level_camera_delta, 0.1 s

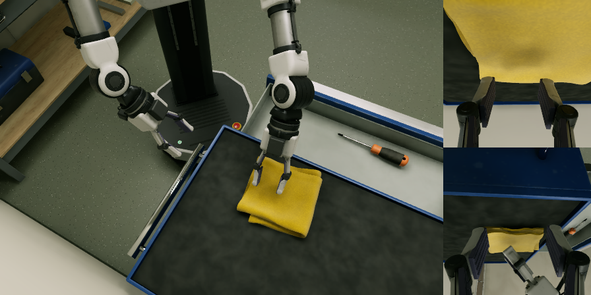R -135 711 413, 56 80 -21, 35 0 94, 60. L 71 743 311, -21 78 -59, 91 -6 -40, 46. Camera 1766, -5 88 48, 100 5 0

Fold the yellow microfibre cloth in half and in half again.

R500500500 L477505512498502495497
